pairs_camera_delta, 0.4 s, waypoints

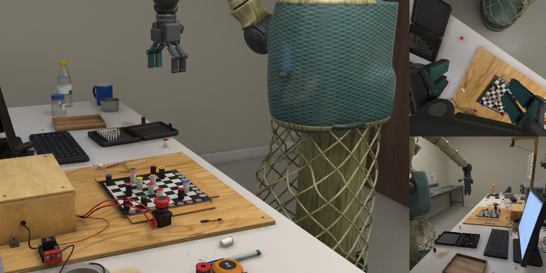R -121 -212 1650, -1 96 29, 65 23 -72, 112. Camera 562, 1 -96 -29

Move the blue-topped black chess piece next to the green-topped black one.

position x=+46 y=+20 z=-66 rotation rx=+0.0 ry=-7.2 rz=-2.2
